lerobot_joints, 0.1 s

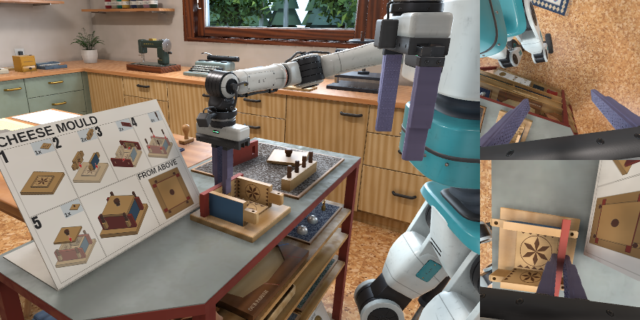R joints 73 10 -78 61 -109 90 -11, 558 -61 64, 0 0 -100, 86 -50 0, 13. L joints 113 73 -77 137 -58 108 -110, 262 271 305, 0 0 -100, 0 100 0, 128. Torso joints 340. Base. Camera 446 824 462, 7 -94 -34, -100 -8 0
{"right_j1.pos": 73.3, "right_j2.pos": 9.9, "right_j3.pos": -77.7, "right_j4.pos": 60.9, "right_j5.pos": -109.1, "right_j6.pos": 89.9, "right_j7.pos": -10.5, "right_grip.pos": 10, "left_j1.pos": 113.1, "left_j2.pos": 72.5, "left_j3.pos": -76.7, "left_j4.pos": 137.0, "left_j5.pos": -58.2, "left_j6.pos": 107.8, "left_j7.pos": -109.6, "left_grip.pos": 100, "t1.pos": 339.6, "forward.pos": 0.0, "left.pos": 0.0, "turn_left.pos": 0.0}

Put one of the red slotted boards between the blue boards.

{"right_j1.pos": 73.2, "right_j2.pos": 10.0, "right_j3.pos": -77.5, "right_j4.pos": 61.1, "right_j5.pos": -108.8, "right_j6.pos": 90.0, "right_j7.pos": -10.8, "right_grip.pos": 25, "left_j1.pos": 113.1, "left_j2.pos": 72.6, "left_j3.pos": -76.7, "left_j4.pos": 137.0, "left_j5.pos": -58.2, "left_j6.pos": 107.8, "left_j7.pos": -109.6, "left_grip.pos": 100, "t1.pos": 339.7, "forward.pos": -0.2, "left.pos": 0.0, "turn_left.pos": 0.0}
